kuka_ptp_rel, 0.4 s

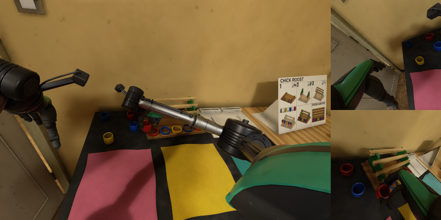R joints 57 47 -51 99 26 -109 114, 558 -325 878, 17 3 -98, 17 -99 0, 33, tips 15 21 125, 23 69 126, 7 69 125, -10 43 56, -22 42 51. L joints 61 2 -40 100 13 -110 43, 538 -14 1006, 0 0 -100, -100 0 0, 96, tips 15 12 123, 21 -106 124, 4 -106 125, -13 -107 122, -28 -104 102. Torso joints 231. Base. Head -38 28. Camera 134 -56 1301, 62 -54 -56, -61 -79 9

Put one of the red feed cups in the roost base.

R: PTP_REL {A1 -3.18, A2 3.95, A3 1.55, A4 1.09, A5 0.66, A6 3.20, A7 -0.13}
R: GRIP(18.4)
